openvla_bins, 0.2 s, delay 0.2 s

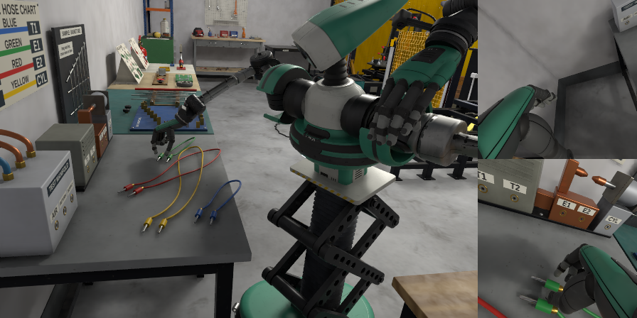R -296 -29 1342, -15 98 11, -98 -16 12, 14, tips 15 27 124, 15 67 126, 6 44 74, -10 40 66, -22 39 60. L 261 -49 579, -5 93 38, 81 -18 56, 96, tips 15 12 123, 21 -106 124, 4 -106 125, -13 -107 122, -28 -104 102. Base. Camera 520, 5 -93 -38

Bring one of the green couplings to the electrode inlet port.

128 129 128 128 128 128 36 128 128 128 128 128 128 128 128 128 128 128 128 128 128 128 128 128 128 128 128 128 255 128 128 128 128 128 128 128 128 128 128 128 128 128 128 128 128 128 128
